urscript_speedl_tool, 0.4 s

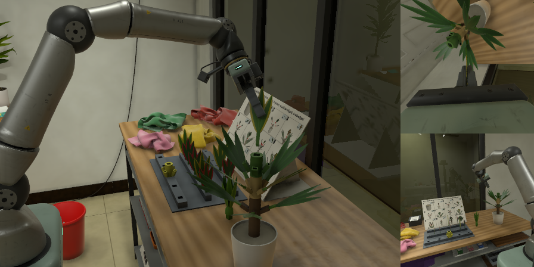R 136 326 959, 39 76 -52, 18 49 85, 2. Base. Camera 703, -1 37 93, 100 2 0

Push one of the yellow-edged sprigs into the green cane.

speedl(in_tool([0.011, -0.028, 0.048, 0.11, 0.02, 0.03]), a=5)
rq_move(255)
set_base([0.000, 0.000, 0.000])
